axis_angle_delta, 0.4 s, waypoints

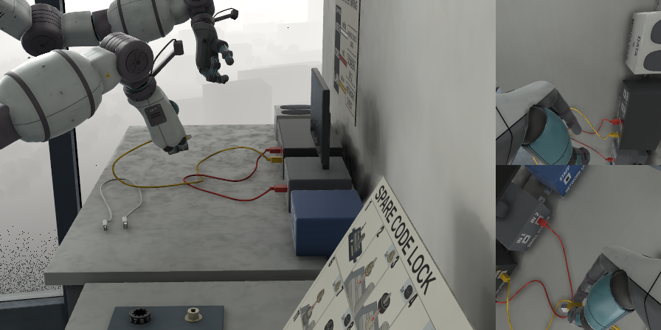R 698 -50 137, 15 85 -50, 28 -52 -81, 0, tips 24 43 153, 24 72 155, 8 56 79. L 800 338 215, 41 -90 -18, 31 -5 95, 13, tips 21 -35 153, 23 -81 155, 8 -55 93. Base. Camera 809 -1551 556, 2 95 -31, 100 -3 -1

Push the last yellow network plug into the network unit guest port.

right position: 2.3 -8.5 -0.4; rotation: 0.46 0.38 -0.80 17.0; gripper: 0.0; thumb: 0.1 0.8 -0.2; index: 0.1 -0.8 -0.3; middle: 0.0 0.0 0.0
left position: 0.0 0.0 0.0; gripper: 1.3; thumb: 0.0 0.1 0.0; index: 0.0 0.0 0.0; middle: 0.0 0.0 0.0
base: 0.0 0.0 0.0
